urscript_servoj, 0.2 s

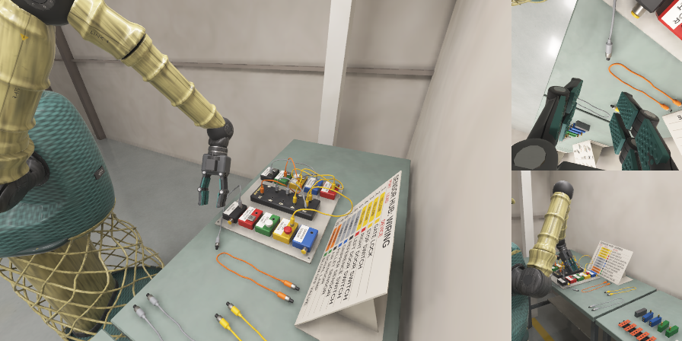R joints 144 1 20 111 -44 -68 -24, 629 -178 1032, -18 -55 -81, 95 -31 -1, 48. Torso joints 636. Base. Camera 750 -790 1510, 3 85 -52, 100 -7 -5
servoj([2.5164, 0.0088, 0.3565, 1.9408, -0.7594, -1.1805, -0.4220])
rq_move(146)
set_torso([0.636])
set_base([0.000, 0.000, 0.0000])

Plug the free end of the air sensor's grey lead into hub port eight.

servoj([2.4518, -0.1221, 0.3207, 1.9696, -0.8940, -1.1580, -0.4084])
rq_move(141)
set_base([0.000, 0.000, 0.0005])
